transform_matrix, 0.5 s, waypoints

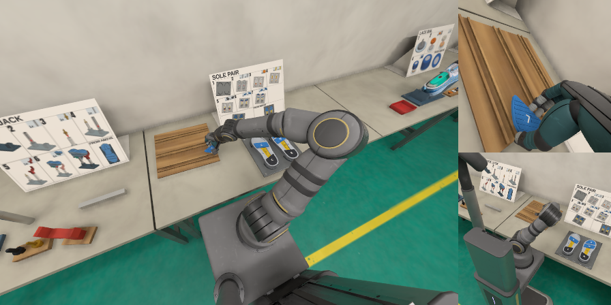R 443 31 67, 1 0 -100, 93 38 1, 34, tips 13 15 105, 17 61 105, 3 61 105. Base. Head -23 54. Camera 6 130 643, 54 -23 -81, -39 -92 0
matrix: -0.376 0.927 0.007 0.443 0.927 0.376 0.004 0.031 0.001 0.008 -1.000 0.067; gripper: 0.034; thumb: 0.013 0.015 0.105; index: 0.017 0.061 0.105; middle: 0.003 0.061 0.105
base: 0.000 0.000 0.000
head: -0.398 0.951

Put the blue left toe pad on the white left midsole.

matrix: -0.851 0.525 0.003 0.443 0.525 0.851 0.000 -0.028 -0.002 0.002 -1.000 0.072; gripper: 0.019; thumb: 0.013 0.024 0.104; index: 0.018 0.056 0.105; middle: 0.003 0.058 0.104
